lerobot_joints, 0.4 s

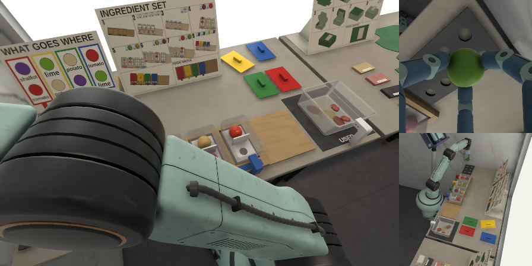R joints -64 36 59 -10 80 54, 277 536 120, 0 0 -100, 98 19 0, 38, tips 0 -28 146, 23 13 146, -23 13 146. Torso joints 180. Base. Head -29 57. Camera 39 177 528, 47 -26 -84, -48 -88 0
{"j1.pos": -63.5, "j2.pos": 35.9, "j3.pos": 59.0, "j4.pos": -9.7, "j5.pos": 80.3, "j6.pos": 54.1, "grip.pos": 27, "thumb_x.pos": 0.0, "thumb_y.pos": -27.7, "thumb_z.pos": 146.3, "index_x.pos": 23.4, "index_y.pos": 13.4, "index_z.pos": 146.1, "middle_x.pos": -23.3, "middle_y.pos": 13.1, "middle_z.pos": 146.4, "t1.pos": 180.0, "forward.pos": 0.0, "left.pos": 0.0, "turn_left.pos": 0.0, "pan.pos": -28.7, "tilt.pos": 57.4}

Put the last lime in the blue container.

{"j1.pos": -60.9, "j2.pos": 25.2, "j3.pos": 76.2, "j4.pos": -9.8, "j5.pos": 73.5, "j6.pos": 54.9, "grip.pos": 16, "thumb_x.pos": 0.0, "thumb_y.pos": -22.0, "thumb_z.pos": 144.5, "index_x.pos": 16.5, "index_y.pos": 9.1, "index_z.pos": 143.6, "middle_x.pos": -16.3, "middle_y.pos": 8.9, "middle_z.pos": 143.8, "t1.pos": 180.0, "forward.pos": 0.0, "left.pos": 0.0, "turn_left.pos": 0.0, "pan.pos": -28.7, "tilt.pos": 57.3}
